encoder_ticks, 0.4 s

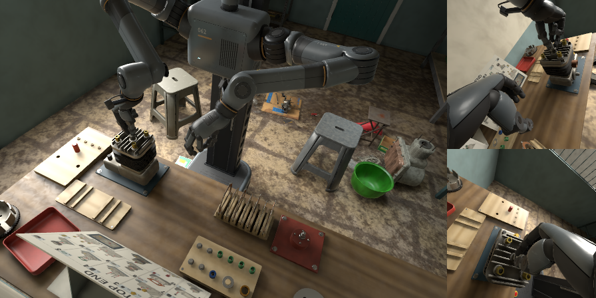R joints 119 47 -115 106 116 -80 172, 538 -108 213, 8 26 -96, -27 -92 -27, 3, tips 17 36 123, 24 54 123, 6 57 125, -13 42 57. L joints 75 90 -76 138 72 -47 40, 505 144 243, 0 0 -100, -83 56 0, 47, tips 17 -15 124, 26 -78 125, 6 -78 125, -13 -40 66. Torso joints 686. Base. Camera 1014 399 832, -65 -24 -72, -43 90 9
3402,2580,743,3249,3372,1133,4005,3,17,36,123,24,54,123,6,57,125,-13,42,57,2905,3075,1188,3614,2864,1512,2507,47,17,-15,124,26,-78,125,6,-78,125,-13,-40,66,686,0,0,2048

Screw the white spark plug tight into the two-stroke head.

3455,2549,680,3238,3431,1174,4013,0,18,55,117,24,49,122,6,47,120,-13,43,56,2904,3073,1188,3614,2862,1513,2508,47,16,-15,124,26,-79,125,6,-79,125,-13,-40,66,686,0,0,2048
